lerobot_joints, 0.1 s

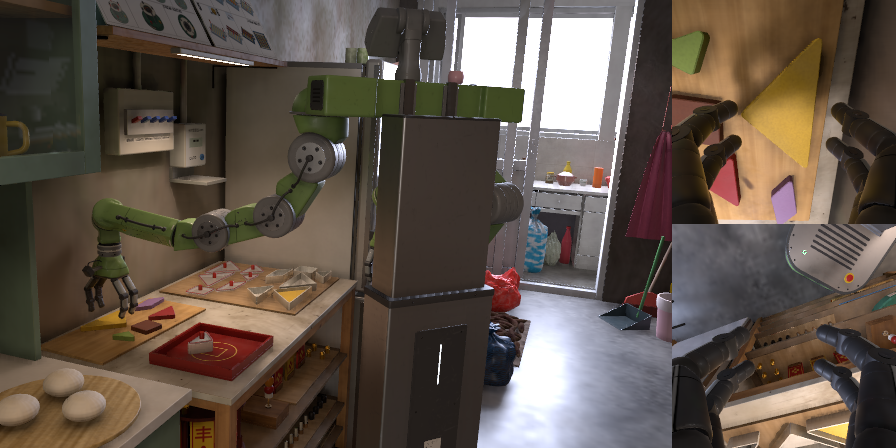R joints -12 -53 75 95 70 -160 -35, 326 -145 109, 0 0 -100, -46 89 0, 60, tips 18 -38 147, 18 37 147, -18 37 147, -18 -38 147. L joints 49 32 27 39 138 121 -48, 447 619 53, 0 0 -100, 74 67 0, 84, tips 19 50 146, 18 -50 147, -18 -50 147, -18 51 146. Torso joints 692. Base. Camera -1151 760 616, 88 -44 -20, -44 -90 5
{"right_j1.pos": -11.6, "right_j2.pos": -53.2, "right_j3.pos": 75.1, "right_j4.pos": 95.2, "right_j5.pos": 70.4, "right_j6.pos": -159.6, "right_j7.pos": -35.2, "right_grip.pos": 47, "right_thumb_x.pos": 18.4, "right_thumb_y.pos": -38.3, "right_thumb_z.pos": 146.7, "right_index_x.pos": 18.4, "right_index_y.pos": 37.4, "right_index_z.pos": 146.8, "right_middle_x.pos": -18.4, "right_middle_y.pos": 37.4, "right_middle_z.pos": 146.8, "right_ring_x.pos": -18.4, "right_ring_y.pos": -37.7, "right_ring_z.pos": 146.8, "left_j1.pos": 48.9, "left_j2.pos": 31.7, "left_j3.pos": 27.3, "left_j4.pos": 39.0, "left_j5.pos": 138.3, "left_j6.pos": 121.3, "left_j7.pos": -48.4, "left_grip.pos": 66, "left_thumb_x.pos": 19.0, "left_thumb_y.pos": 49.9, "left_thumb_z.pos": 146.2, "left_index_x.pos": 18.4, "left_index_y.pos": -49.9, "left_index_z.pos": 146.7, "left_middle_x.pos": -18.4, "left_middle_y.pos": -50.1, "left_middle_z.pos": 146.6, "left_ring_x.pos": -18.4, "left_ring_y.pos": 50.7, "left_ring_z.pos": 146.3, "t1.pos": 691.6, "forward.pos": 0.0, "left.pos": 0.0, "turn_left.pos": 0.0}

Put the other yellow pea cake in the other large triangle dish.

{"right_j1.pos": -11.6, "right_j2.pos": -53.2, "right_j3.pos": 75.1, "right_j4.pos": 95.2, "right_j5.pos": 70.3, "right_j6.pos": -159.6, "right_j7.pos": -35.2, "right_grip.pos": 48, "right_thumb_x.pos": 18.4, "right_thumb_y.pos": -38.1, "right_thumb_z.pos": 146.7, "right_index_x.pos": 18.4, "right_index_y.pos": 37.8, "right_index_z.pos": 146.8, "right_middle_x.pos": -18.4, "right_middle_y.pos": 37.8, "right_middle_z.pos": 146.8, "right_ring_x.pos": -18.4, "right_ring_y.pos": -38.0, "right_ring_z.pos": 146.8, "left_j1.pos": 48.9, "left_j2.pos": 32.7, "left_j3.pos": 23.4, "left_j4.pos": 38.7, "left_j5.pos": 141.2, "left_j6.pos": 116.1, "left_j7.pos": -45.4, "left_grip.pos": 67, "left_thumb_x.pos": 19.0, "left_thumb_y.pos": 50.1, "left_thumb_z.pos": 146.2, "left_index_x.pos": 18.4, "left_index_y.pos": -50.2, "left_index_z.pos": 146.7, "left_middle_x.pos": -18.4, "left_middle_y.pos": -50.4, "left_middle_z.pos": 146.6, "left_ring_x.pos": -18.4, "left_ring_y.pos": 51.0, "left_ring_z.pos": 146.2, "t1.pos": 691.6, "forward.pos": 0.0, "left.pos": -0.1, "turn_left.pos": 0.0}
